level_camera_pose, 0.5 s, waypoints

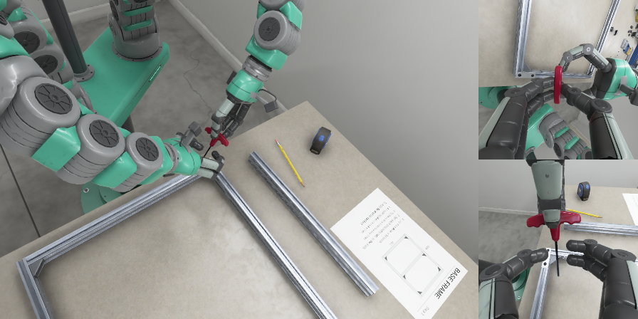R -4 623 424, 53 64 56, 73 0 -68, 24, tips 0 -22 129, 12 19 131, -12 19 130. L 15 579 452, -44 77 -46, -49 -64 -60, 4, tips 0 10 145, 12 -12 146, -12 -11 146. Camera 786, 9 83 55, 99 -11 0
R499656356553564556573500432024t500500500i500500500m500500500 L504645363456577454451436440004t500500500i500500500m500500500

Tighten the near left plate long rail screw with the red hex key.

R498655355553564556573500432030t500498500i500504500m500504500 L504645363456577454451436440000t500470481i500524487m500524487
